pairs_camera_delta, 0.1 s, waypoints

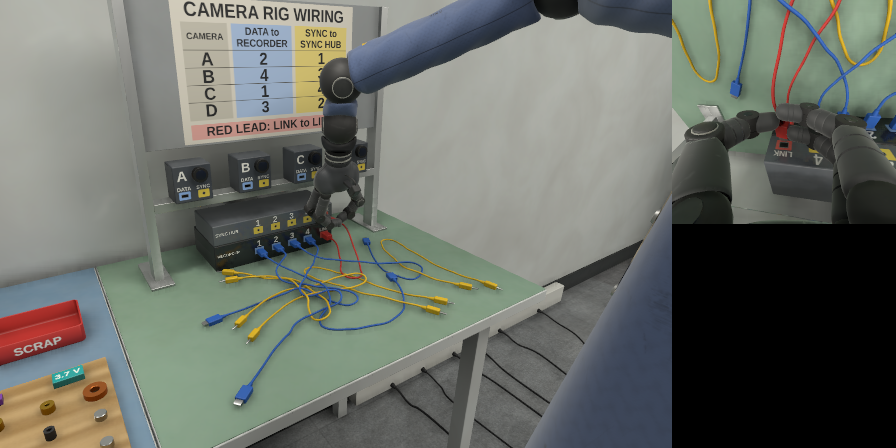R -3 -4 1105, -4 78 63, -88 27 -40, 2, tips 0 -17 161, 15 0 158, -15 15 161. Base. Camera 1296, 2 -93 -38

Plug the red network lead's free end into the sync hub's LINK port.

position x=+5 y=+1 z=-9 rotation rx=-0.7 ry=+0.3 rz=+0.0 grip=-2 thumb thumb_x=+0 thumb_y=+18 thumb_z=-14 index index_x=+0 index_y=-9 index_z=-6 middle middle_x=+0 middle_y=-16 middle_z=-8
